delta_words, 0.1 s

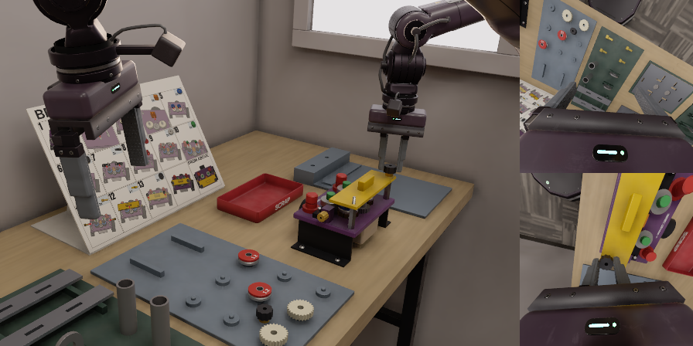R 290 400 1051, 0 100 0, -96 0 26, 26. L -154 237 550, 11 99 9, -22 11 -97, 110. Base. Camera 541, 1 38 93, 100 -3 0

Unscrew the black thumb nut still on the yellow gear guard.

R near 1 tipaway 0 open 15 L right 0 B500500500
